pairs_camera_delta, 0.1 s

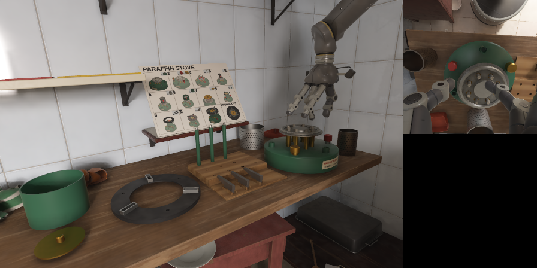R 439 -79 827, 4 97 25, -87 16 -46, 59, tips 0 -42 176, 30 124 157, 0 41 178, -30 125 157. Base. Camera 355, -6 -97 -25

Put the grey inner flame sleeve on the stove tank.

position x=+43 y=-7 z=+17 rotation rx=+0.3 ry=+0.1 rz=-0.6 grip=+24 thumb thumb_x=+0 thumb_y=-13 thumb_z=+0 index index_x=+0 index_y=+0 index_z=+0 middle middle_x=+0 middle_y=+12 middle_z=+0 ring ring_x=+0 ring_y=+0 ring_z=+0 | base forward=+0 left=+0 turn_left=+0.0
